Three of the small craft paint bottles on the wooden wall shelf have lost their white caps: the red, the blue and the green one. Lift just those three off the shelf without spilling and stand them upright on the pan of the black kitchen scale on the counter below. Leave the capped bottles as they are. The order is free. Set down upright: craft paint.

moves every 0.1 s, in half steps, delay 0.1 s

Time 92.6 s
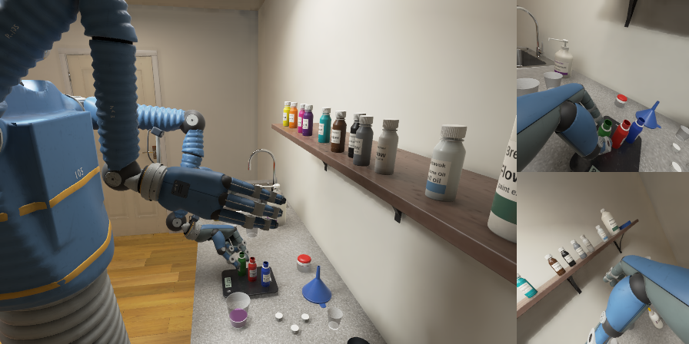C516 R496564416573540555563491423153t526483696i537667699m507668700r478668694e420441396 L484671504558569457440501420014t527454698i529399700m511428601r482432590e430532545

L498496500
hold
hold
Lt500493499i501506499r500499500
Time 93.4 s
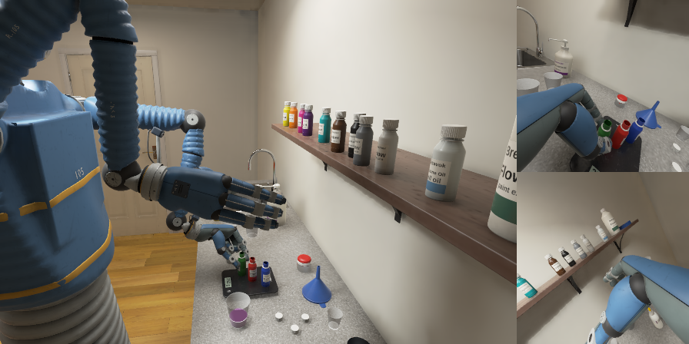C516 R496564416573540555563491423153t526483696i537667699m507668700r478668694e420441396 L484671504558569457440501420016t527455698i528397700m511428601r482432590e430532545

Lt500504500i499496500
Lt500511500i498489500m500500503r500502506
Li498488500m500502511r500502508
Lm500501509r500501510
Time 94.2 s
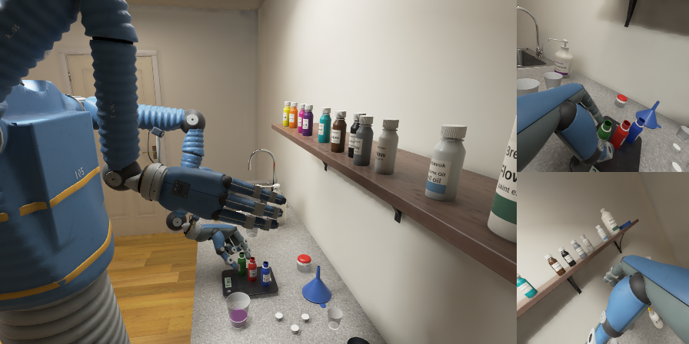C516 R496564416573540555563491423153t526483696i537667699m507668700r478668694e420441396 L484671504558569457440501420035t526467698i527382700m511430616r482435605e430532545

L489482506
L480466512m500499502
L464438526
L452416534
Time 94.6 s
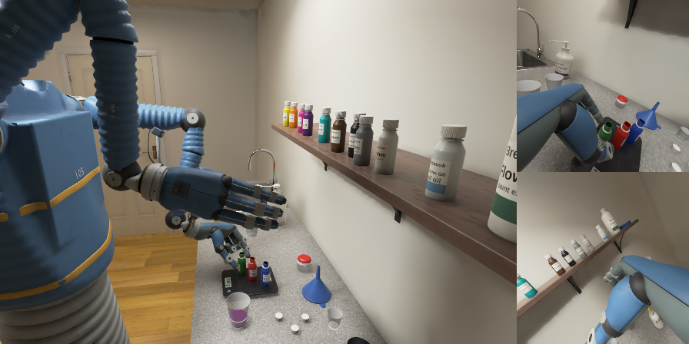C516 R496564416573540555563491423153t526483696i537667699m507668700r478668694e420441396 L482668505558569457440501420035t527467698i527382700m511431619r482435606e430530546

L440398545
L433388550
L427390554
L427396554
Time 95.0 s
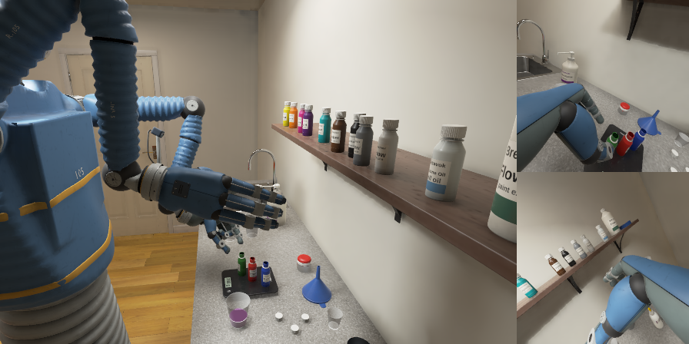C516 R496564416573540555563491423153t526483696i537667699m507668700r478668694e420441396 L474653511558570458440501420035t527467698i527382700m511430619r482435606e429518552

L436414548
L451432539
L468458525
L482476514
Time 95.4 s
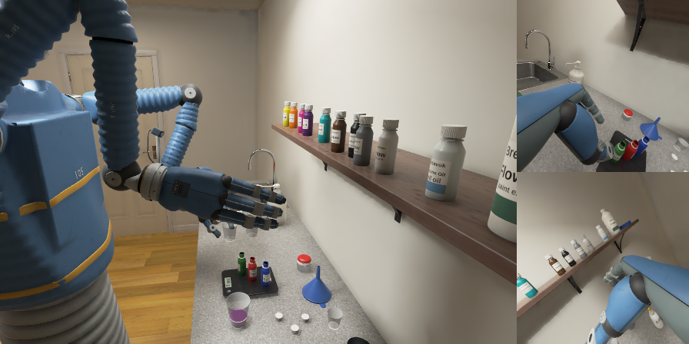C516 R496564416573540555563491423153t526483696i537667699m507668700r478668694e420441396 L464641519558570457440501420035t527467698i527382700m511430619r482435606e425506560

hold
hold
hold
hold
hold
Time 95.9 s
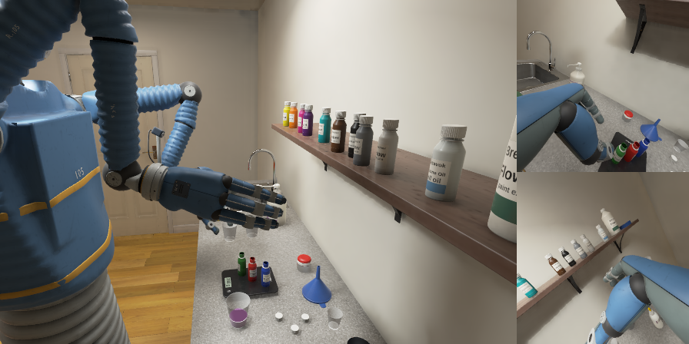C516 R496564416573540555563491423153t526483696i537667699m507668700r478668694e420441396 L463639520558569457440501420035t527467698i527382700m511430619r482435606e424504562

hold
L497498496
L499498496
hold
L499498496
hold
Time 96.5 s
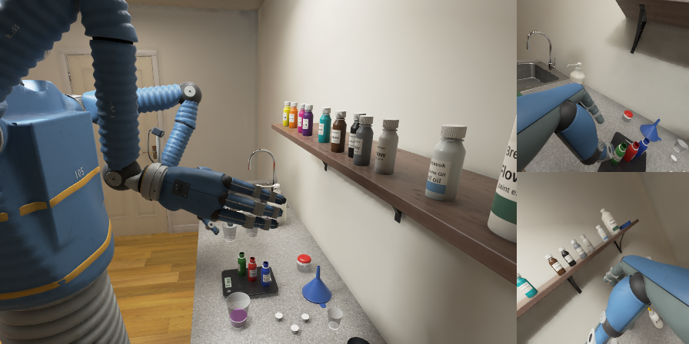C516 R496564416573540555563491423153t526483696i537667699m507668700r478668694e420441396 L463639520558569457440501420035t527467698i527382700m511430619r482435606e424504562

hold
hold
hold
hold
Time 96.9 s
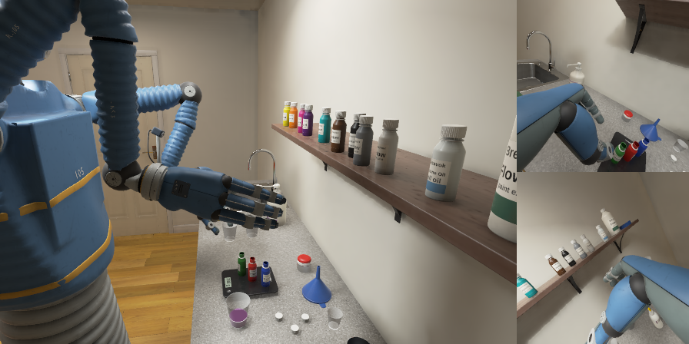C516 R496564416573540555563491423153t526483696i537667699m507668700r478668694e420441396 L463639519558569457440501420035t527467698i527382700m511430619r482435606e425504561

hold
hold
hold
hold
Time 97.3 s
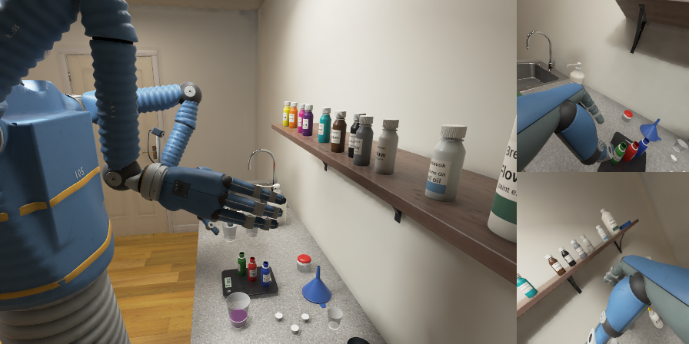C516 R496564416573540555563491423153t526483696i537667699m507668700r478668694e420441396 L463639519558569457440501420035t527467698i527382700m511430619r482435606e425504561

done
